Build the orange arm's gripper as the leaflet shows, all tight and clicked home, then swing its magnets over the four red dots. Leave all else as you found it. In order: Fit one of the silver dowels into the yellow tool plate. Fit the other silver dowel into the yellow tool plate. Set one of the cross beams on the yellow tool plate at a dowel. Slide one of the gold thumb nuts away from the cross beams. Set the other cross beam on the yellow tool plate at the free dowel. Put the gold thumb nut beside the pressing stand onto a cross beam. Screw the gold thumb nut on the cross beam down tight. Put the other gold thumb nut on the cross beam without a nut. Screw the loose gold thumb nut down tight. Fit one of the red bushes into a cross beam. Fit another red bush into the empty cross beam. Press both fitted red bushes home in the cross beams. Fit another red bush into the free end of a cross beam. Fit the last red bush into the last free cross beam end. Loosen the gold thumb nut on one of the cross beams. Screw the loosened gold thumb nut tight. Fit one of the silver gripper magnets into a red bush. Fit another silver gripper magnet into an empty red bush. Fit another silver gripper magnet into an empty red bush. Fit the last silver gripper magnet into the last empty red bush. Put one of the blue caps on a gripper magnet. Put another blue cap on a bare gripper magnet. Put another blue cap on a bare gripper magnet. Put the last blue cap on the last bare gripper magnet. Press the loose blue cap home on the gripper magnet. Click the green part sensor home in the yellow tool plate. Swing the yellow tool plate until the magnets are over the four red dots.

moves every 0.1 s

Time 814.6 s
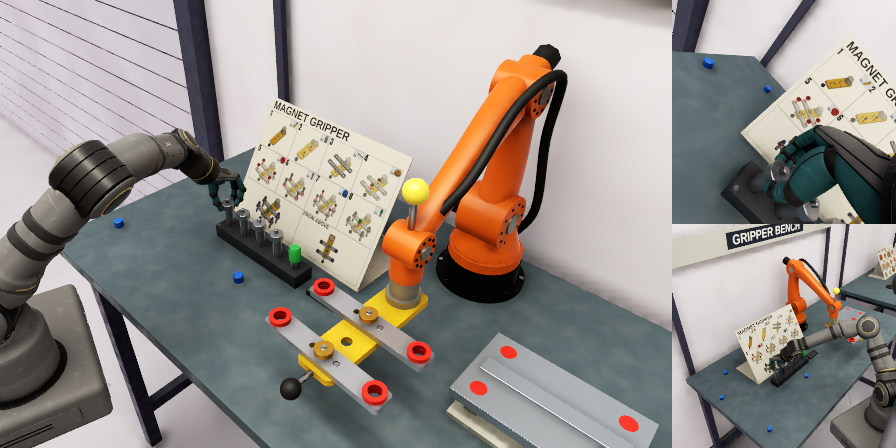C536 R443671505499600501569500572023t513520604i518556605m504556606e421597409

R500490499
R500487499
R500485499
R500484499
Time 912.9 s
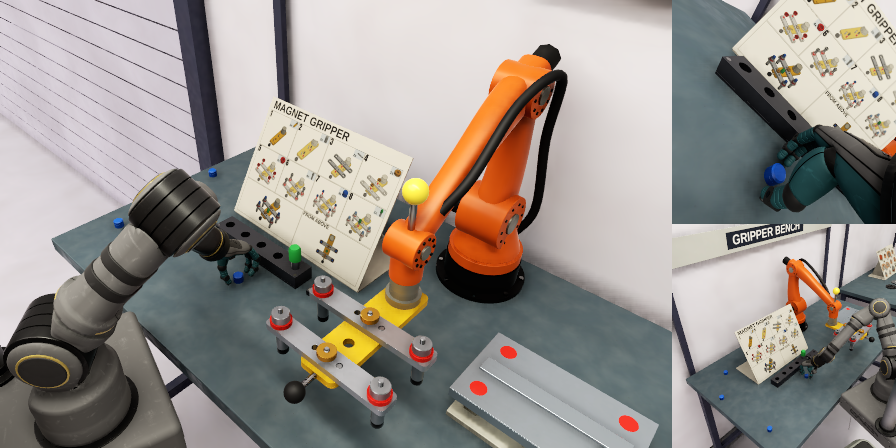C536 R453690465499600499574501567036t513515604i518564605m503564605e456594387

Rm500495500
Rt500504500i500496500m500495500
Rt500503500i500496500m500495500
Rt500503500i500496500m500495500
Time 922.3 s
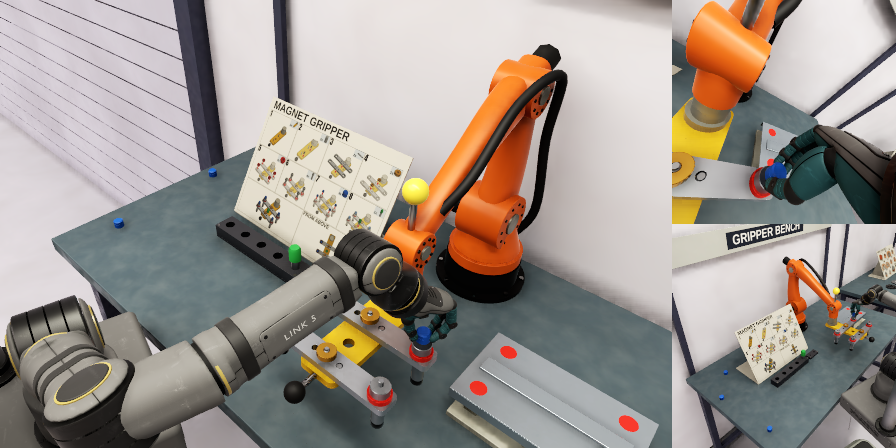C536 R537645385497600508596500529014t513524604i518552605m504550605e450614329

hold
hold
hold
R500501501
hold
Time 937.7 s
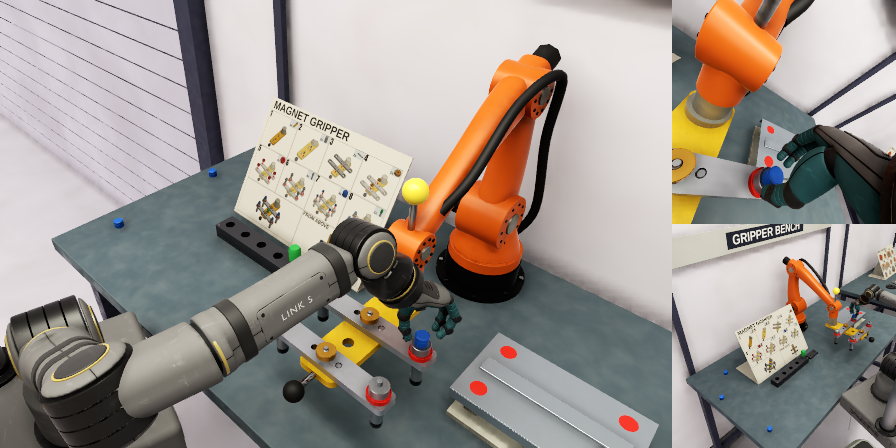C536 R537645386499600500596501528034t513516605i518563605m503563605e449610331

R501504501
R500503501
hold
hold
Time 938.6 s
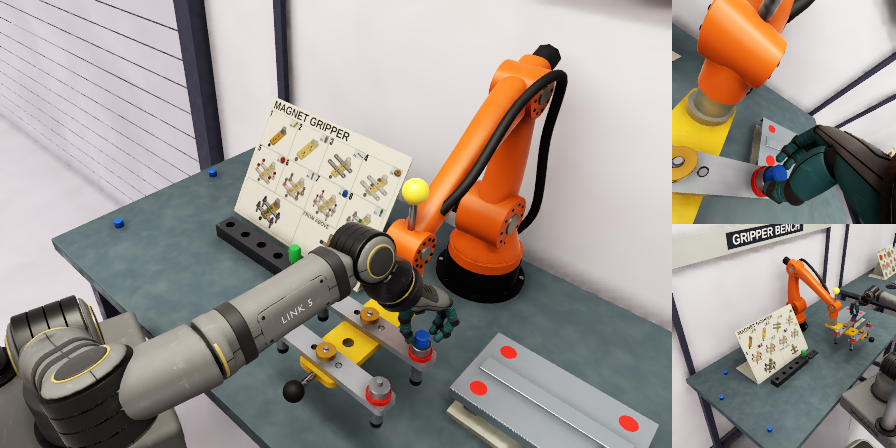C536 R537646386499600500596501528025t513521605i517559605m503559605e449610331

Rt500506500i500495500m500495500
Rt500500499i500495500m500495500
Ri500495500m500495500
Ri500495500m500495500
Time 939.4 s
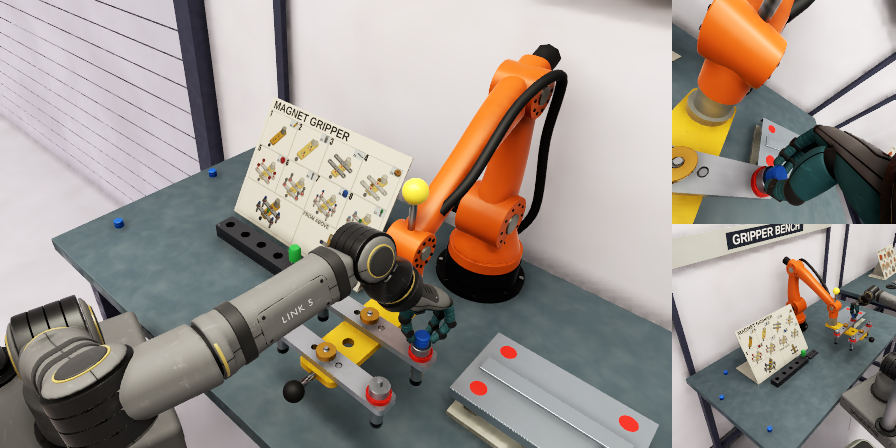C536 R537646386499600500596501528017t513522604i518552605m503552605e449610331

Rt500508498i500496499
Rt500506499m501497499
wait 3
R501499500
R501498500
hold
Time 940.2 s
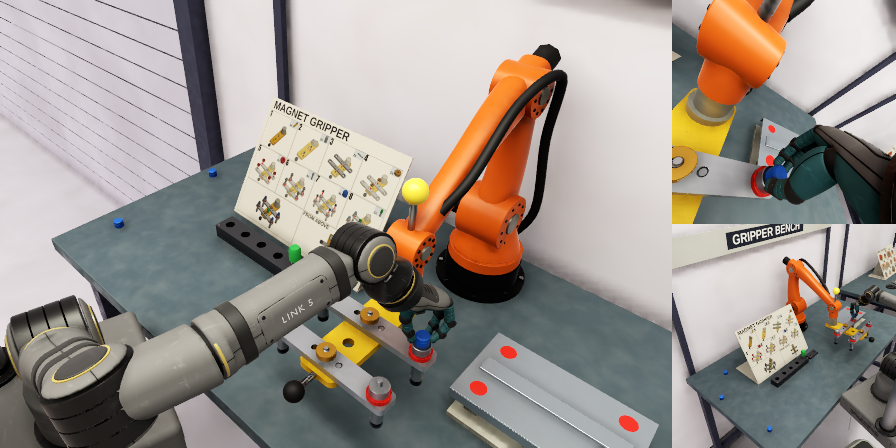C536 R537646386499600500596501528016t513523605i518552605m504553605e449610331

R501498501
hold
R500498501
hold
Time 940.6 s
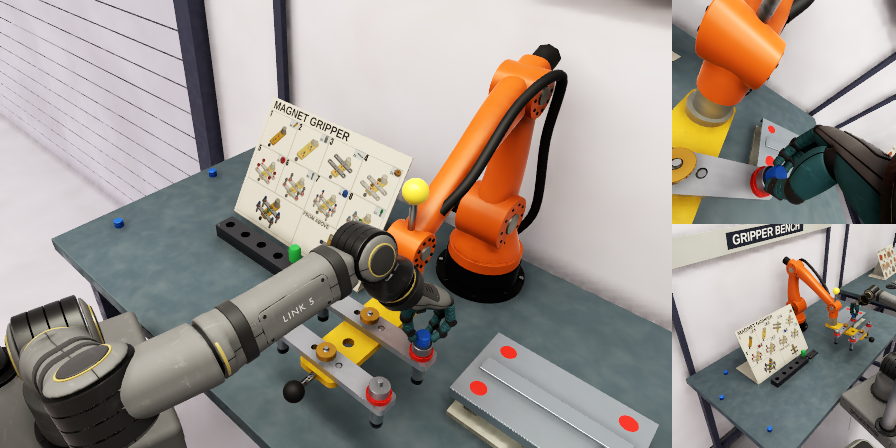C536 R537646386499600500596501529016t513523605i518551605m504553605e449610331

hold
R500498500
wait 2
Rt501507498
Rt501508498
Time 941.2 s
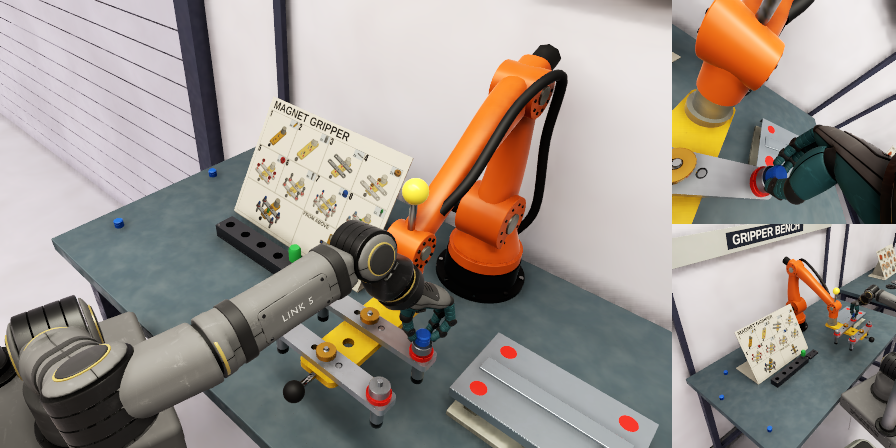C536 R537645386499600500596501528016t513524605i518551605m504553605e449610331

Rt501509498i500495499m500496499
Rt501510497i499495498
hold
hold
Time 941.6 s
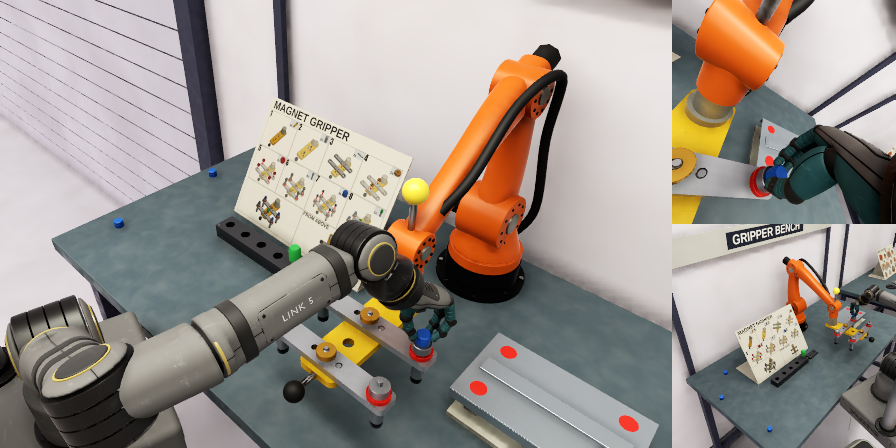C536 R537645386499600500596501528015t514524604i518551605m504553606e449610331

Rt501509498m500495498
hold
R500500500
R500501500
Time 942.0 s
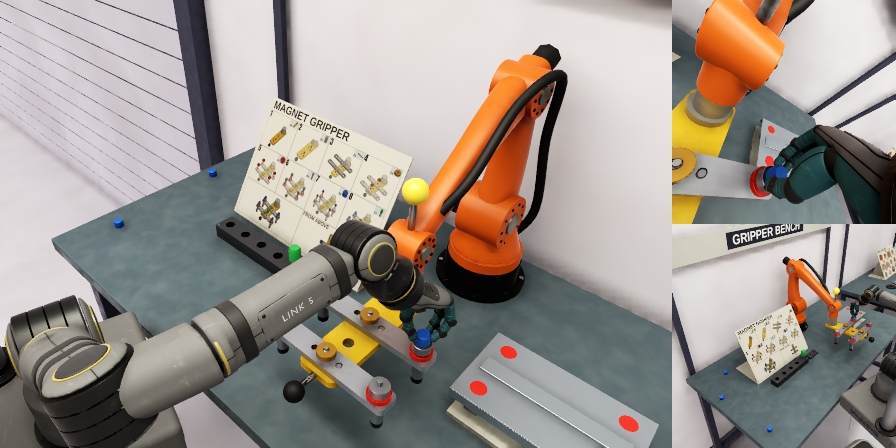C536 R537645386499600500596501528015t514524604i517551605m503552606e449610331

R500502500
R500502500
hold
R500501500t499506498i500497499m500497498
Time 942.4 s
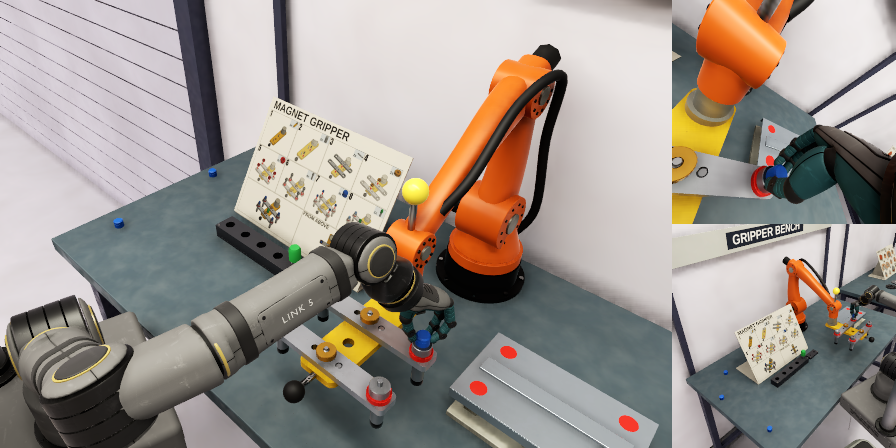C536 R537646386500600500596500528015t514524604i517551605m503552606e449610331

hold
Rm500497499
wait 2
Rt500504499i500498499m500498499
Rt500501500i500499500m500500499
Rt500499500i500501500m500501500
Rt500498500i500502500m500502500
Rt500498500i500502500m500502500
Rt500497500i500503500m500503500
Rt500493500i500508500m500509500
Rt500492500i500510500m500509500
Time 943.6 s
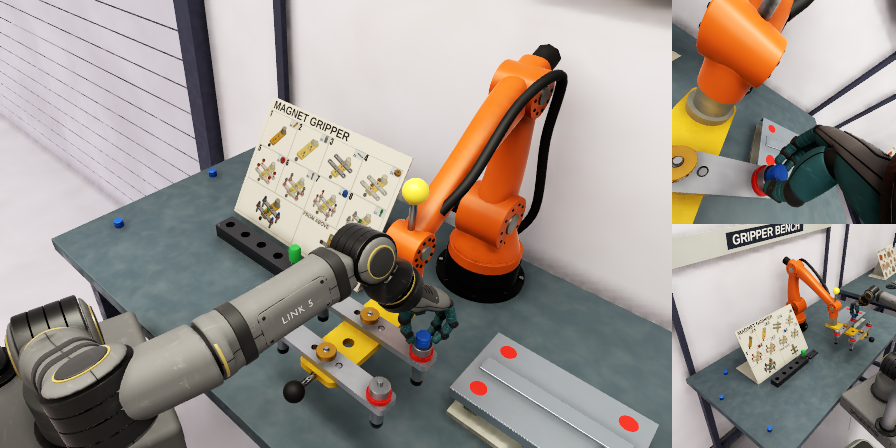C536 R537646386499600500596501528022t513521604i518555605m503556605e449610331

hold
Rt499497500
hold
hold
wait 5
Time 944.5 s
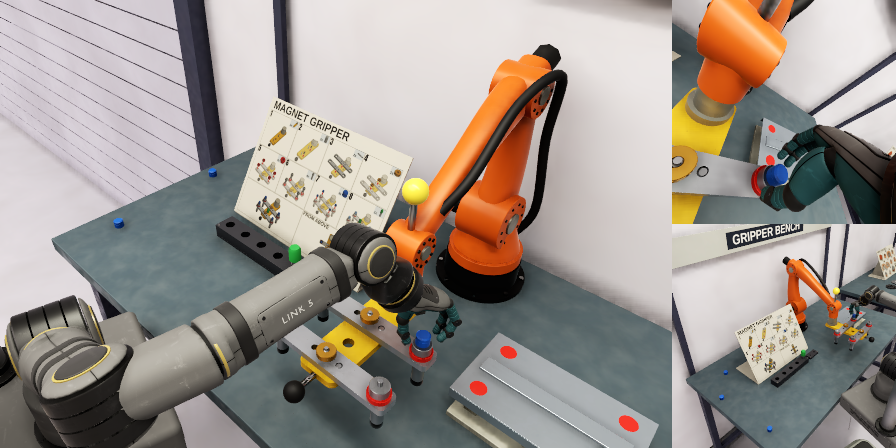C536 R537646386499600500596501528038t513514604i518565605m503564605e449610331

R500500501e494484507
Re488470514
Re485461520
Re485462524
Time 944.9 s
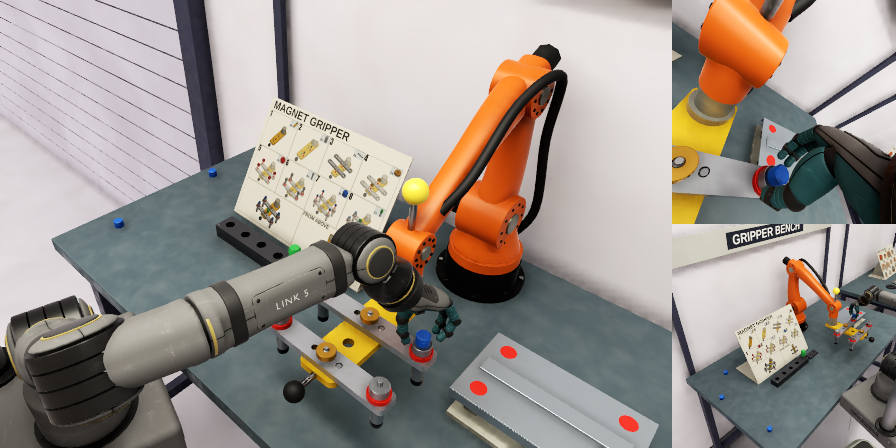C536 R537646386499600499596501529038t513514604i518565605m503564605e446603335

R500499500500500500500e486465526
Re488469528
R500499500e489472529
R500497499e491477526
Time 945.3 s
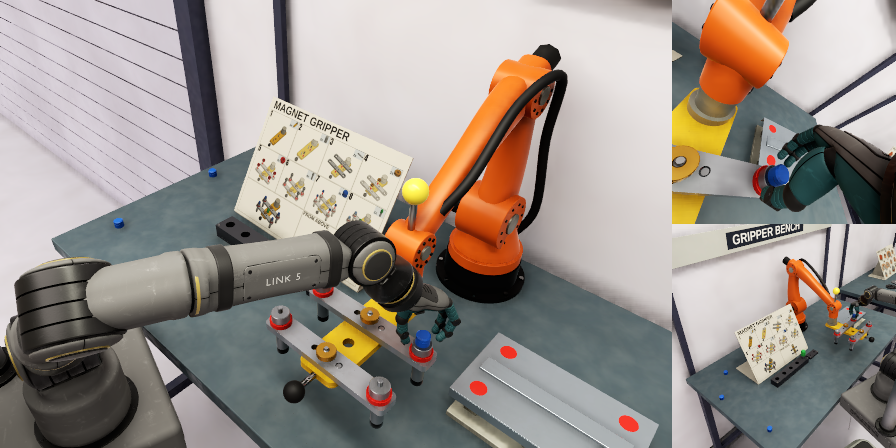C536 R537646386499600499596501529038t513514604i518565605m503564605e442592344

R500489499
R498480500
R492473502500499500500
R482472506500497500500
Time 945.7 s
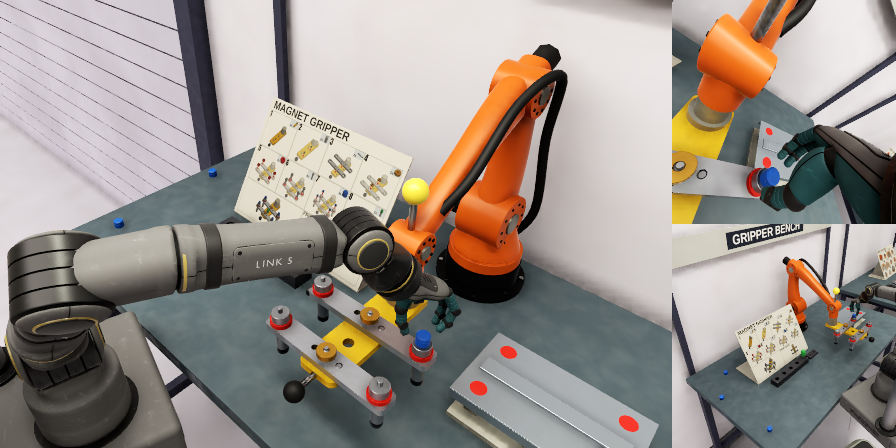C536 R536641386500600500596501529038t513514604i518565605m503564605e439587348

R465478513500494500500
R452487520500491500500
R444494525500489501500
R442498529500488501500
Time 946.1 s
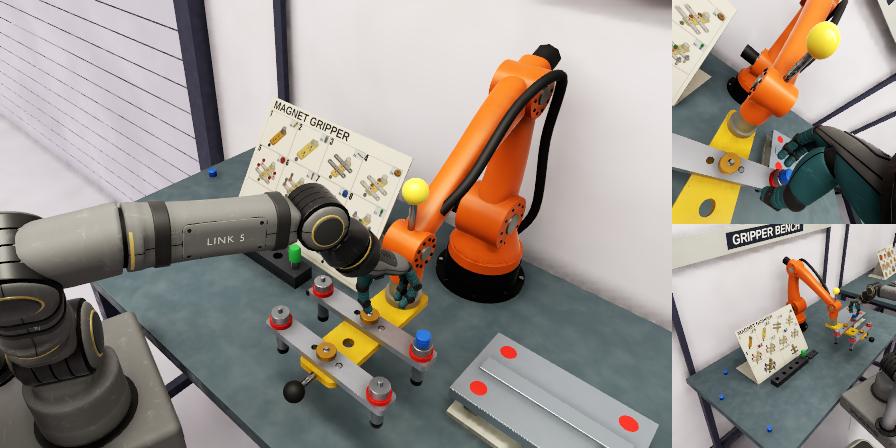C536 R520635393500600500592500538038t513514604i518565605m503564605e428582348

R444500532500488501500
R447502537500489501500
R450503543500489501500e481502493
R452504548500489501500
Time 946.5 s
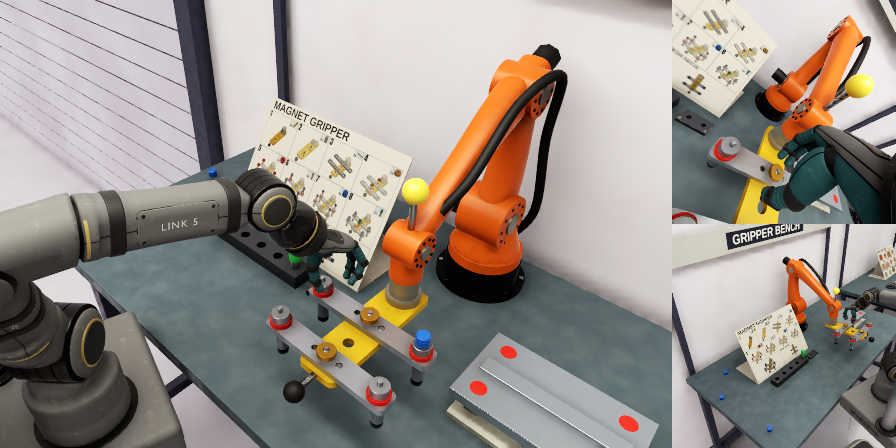C536 R502636405500600499587500550038t513514604i518565605m503564605e417581346

R455504552500488501500
R457504553500488501500
R458504553501489501500
R458504551501489501500
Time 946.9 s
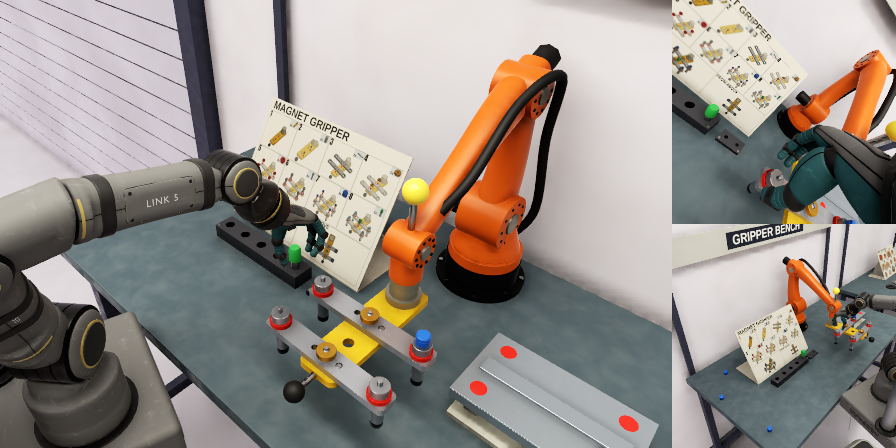C536 R487637422500600499580501561038t513514604i518565605m503564605e415581347

R458504550501489501500e504496509
R458504550500489501500
R457505549500489501500
R456507548500488501500
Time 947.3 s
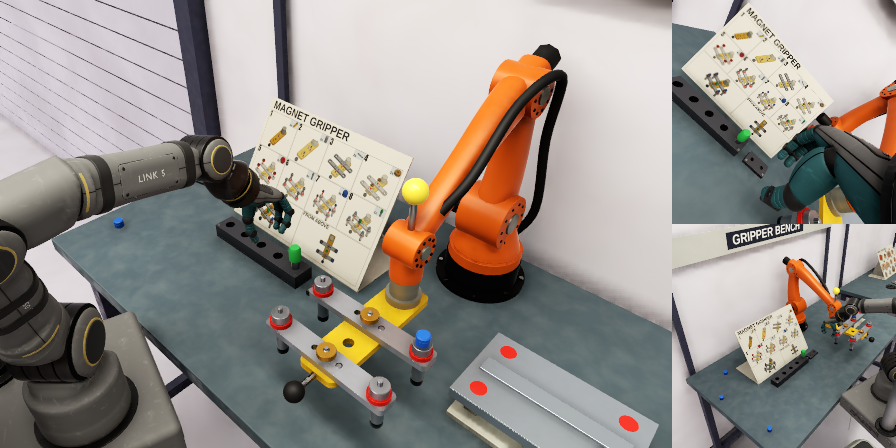C536 R473639438499600499571501570038t513514604i518565605m503564605e416579352

R454509545501488500500
R453511543501488500500
R453513541501488500500
R454515541500488501500e503494524
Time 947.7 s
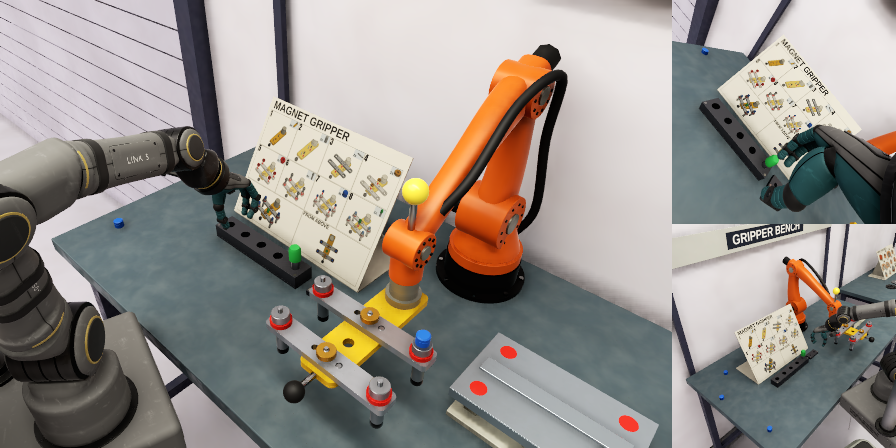C536 R457643453500600499561501579038t513514604i518565605m503564605e416577358

R453516541500488501500
R451515542501488501500
R451514542501488501500
R452513543501488501500
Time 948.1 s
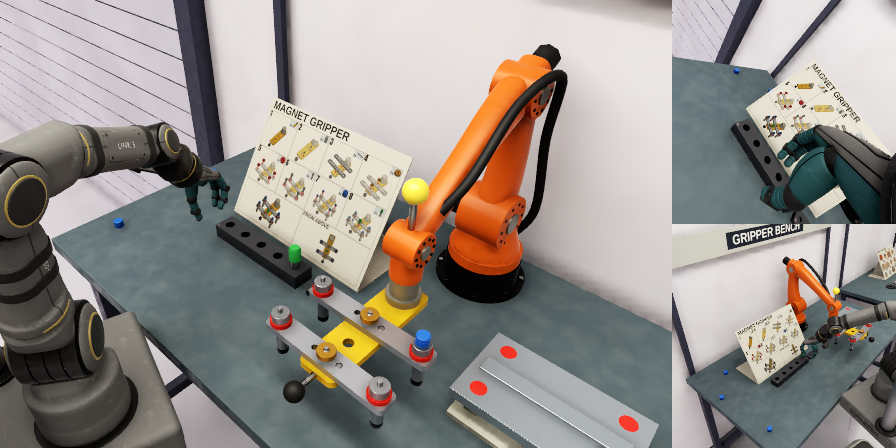C536 R440648466499600499550501587038t513514604i518565605m503564605e416575368

R453515543501488500500
R453518543501488500500
R452520542501488501500
R451520542500488501500
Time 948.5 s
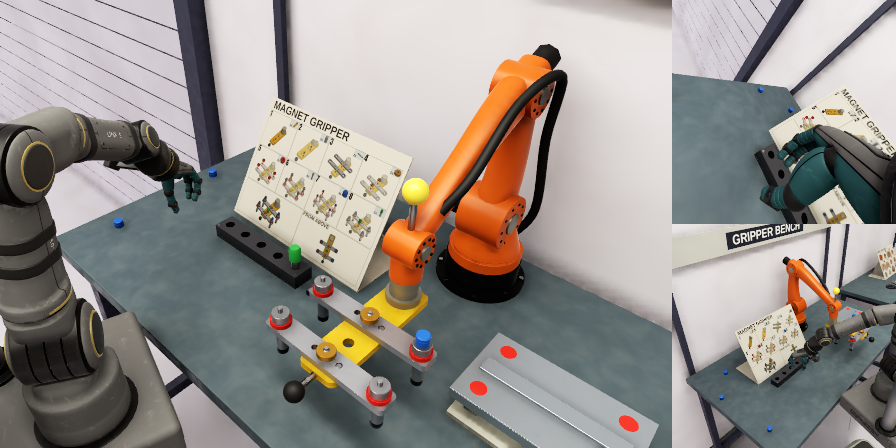C536 R424654481499600499537501593038t513514604i518565605m503564605e412575382

R450518541500488501500
R450518540501488500500
R449519538501489500500
R449521535501491501500
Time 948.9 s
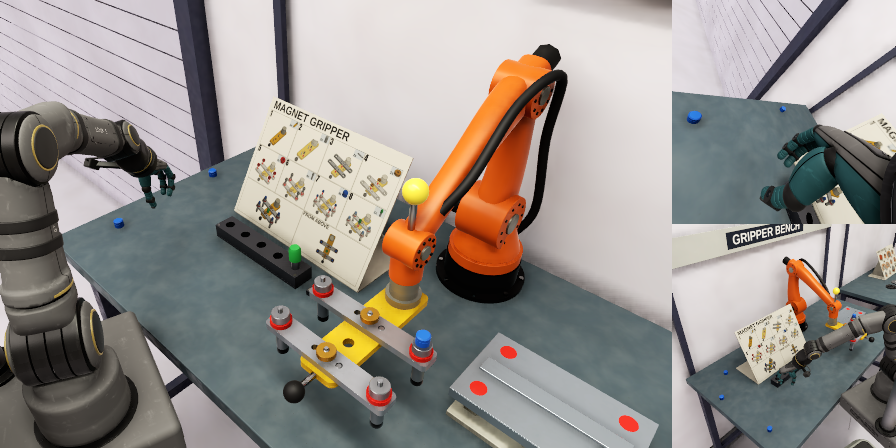C536 R407660494499600499525502597038t513514604i518565605m503564605e406578396

R449522531501492501500
R449524527501492501500
R449526526501492500500e475521530
R449527526501492500500
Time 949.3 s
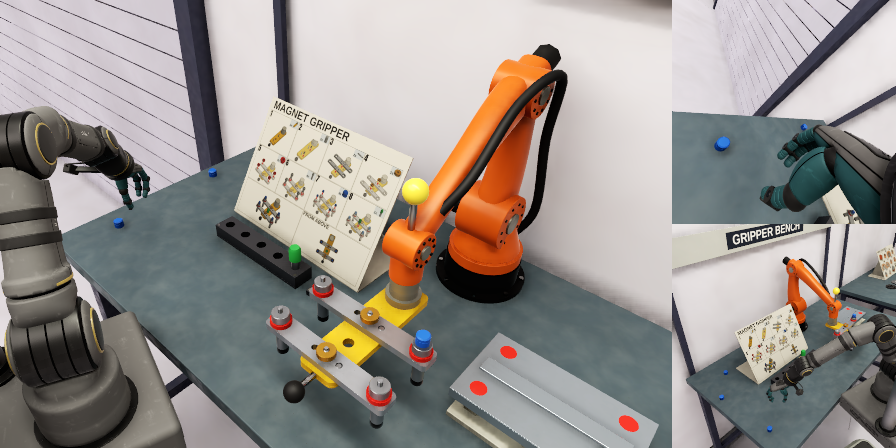C536 R389668503499600499516502599038t513514604i518565605m503564605e399584407

R450528527501493500500
R455529525501493501500
R467530519
R480529512500497501500
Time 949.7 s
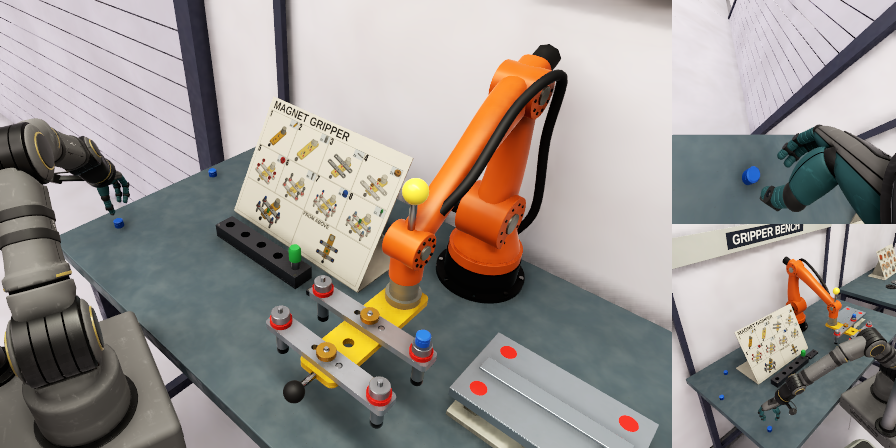C536 R375678511499600499509501600038t513514604i518565605m503564605e392593417

R491524505
R497518502
R501511500501500500500
hold
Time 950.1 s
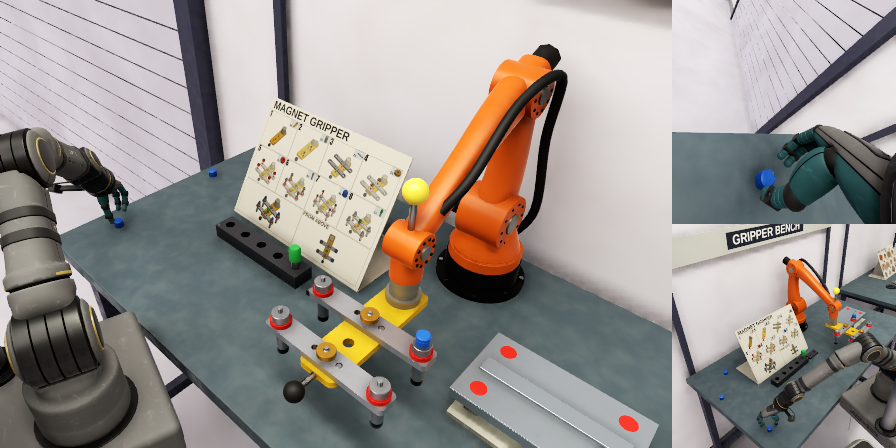C536 R373685512499600499508501600038t513514604i518565605m503564605e389597420

hold
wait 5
R502499499
hold
hold
